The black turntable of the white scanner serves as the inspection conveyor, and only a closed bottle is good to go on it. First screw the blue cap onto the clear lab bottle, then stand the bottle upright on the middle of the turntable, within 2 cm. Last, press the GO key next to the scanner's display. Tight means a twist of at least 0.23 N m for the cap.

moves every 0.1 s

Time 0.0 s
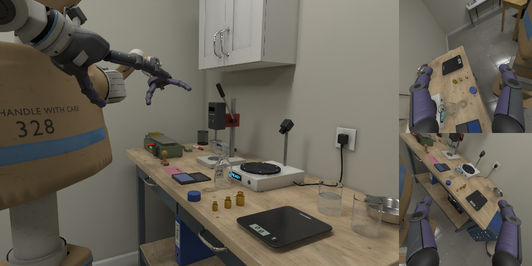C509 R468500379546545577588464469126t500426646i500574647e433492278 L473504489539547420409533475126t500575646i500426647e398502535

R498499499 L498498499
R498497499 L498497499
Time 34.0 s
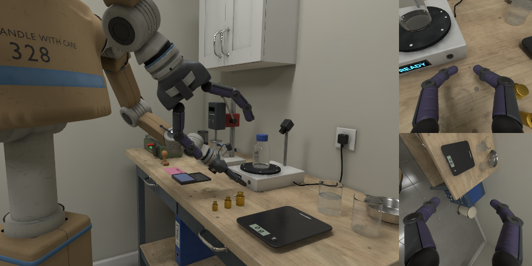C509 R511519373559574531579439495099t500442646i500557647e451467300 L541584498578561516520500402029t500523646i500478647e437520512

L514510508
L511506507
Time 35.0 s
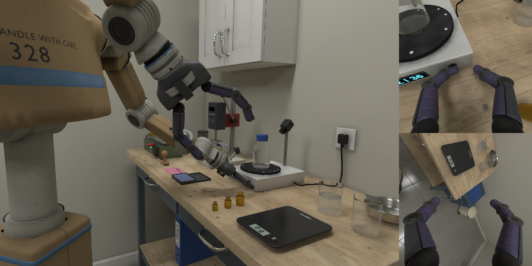C509 R511519373559574531579439495099t500442646i500557647e451467300 L548588502578561516520500402028t500523646i500479646e444521509

Li500497501
hold
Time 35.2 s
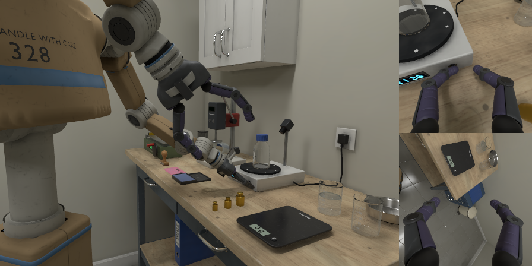C509 R511519373559574531579439495099t500442646i500557647e451467300 L548588502578561516520500402028t500523646i500479646e444521509

Li500496501
L499496499
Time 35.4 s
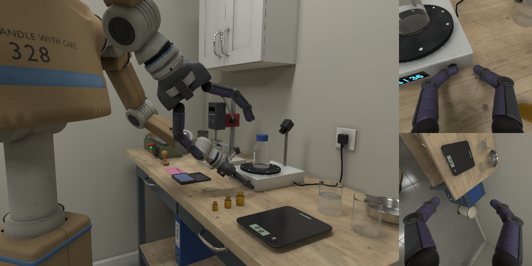C509 R511519373559574531579439495099t500442646i500557647e451467300 L548588502578561516520500402028t500523646i500478646e444521509

L491493495i500496502e497497506
L482489491t500507500i500489501
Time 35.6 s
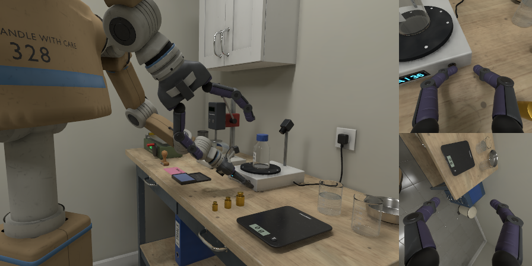C509 R511520373559574531579439495099t500442646i500557647e451467300 L546586500578561516520500402031t500524646i500476647e443521510

L475480488t500519500i500479500
L475472487t500529500i500472499
